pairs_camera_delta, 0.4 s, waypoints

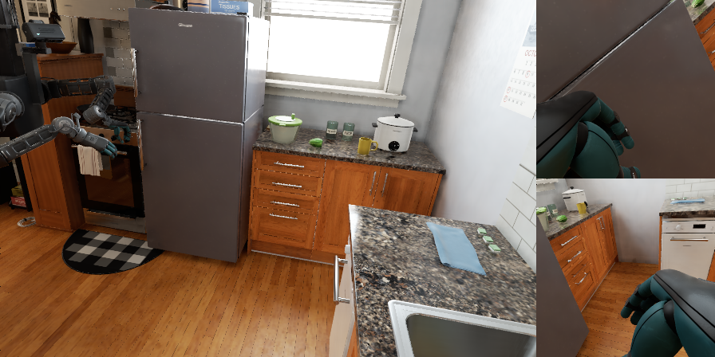R -748 -124 1564, 0 47 88, 98 17 -9, 52, tips 15 13 125, 21 80 125, 4 80 125, -12 80 122. L -792 -215 1858, 7 80 59, -53 53 -66, 23, tips 14 -28 124, 21 -65 126, 4 -66 125, -13 -66 122. Base. Camera 1597, 7 -92 -40

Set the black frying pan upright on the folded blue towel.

R: position x=+0 y=+0 z=+0 grip=+1 index index_x=+0 index_y=+0 index_z=+0 middle middle_x=+0 middle_y=+1 middle_z=+0 ring ring_x=+0 ring_y=-1 ring_z=+0 | L: position x=+0 y=+0 z=+0 grip=-1 thumb thumb_x=+0 thumb_y=+0 thumb_z=+0 index index_x=+0 index_y=-1 index_z=+0 middle middle_x=+0 middle_y=-1 middle_z=+0 ring ring_x=+0 ring_y=+0 ring_z=+0 | base forward=-6 left=+2 turn_left=+4.4
